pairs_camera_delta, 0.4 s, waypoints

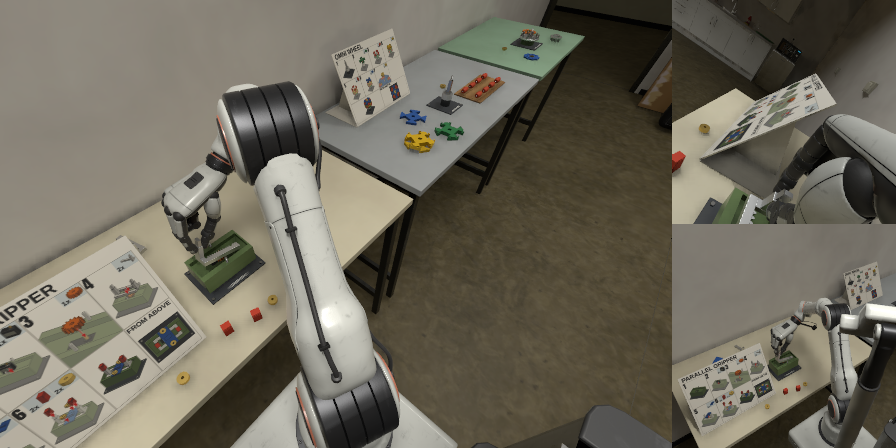R -338 50 782, -16 81 56, -67 33 -67, 0, tips 22 53 176, 24 79 178, 9 64 89, -15 61 79, -31 60 72. Base. Camera 756, 0 -67 -74

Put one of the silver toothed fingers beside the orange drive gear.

position x=+3 y=+8 z=+3 rotation rx=+2.2 ry=+5.7 rz=+4.3 thumb thumb_x=+5 thumb_y=+32 thumb_z=-13 index index_x=+5 index_y=-32 index_z=-15 middle middle_x=+0 middle_y=+0 middle_z=+0 ring ring_x=+0 ring_y=+0 ring_z=+0 little little_x=+1 little_y=+0 little_z=+0
